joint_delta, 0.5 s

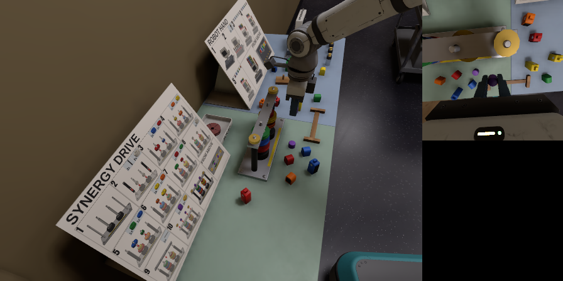R joints 44 38 92 0 50 -26, 483 -404 105, 1 0 -100, -30 -95 0, 21. Torso joints 471. Camera 621 206 638, 15 -66 -73, -99 -9 -12

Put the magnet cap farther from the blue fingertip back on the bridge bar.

R445506358500638555479
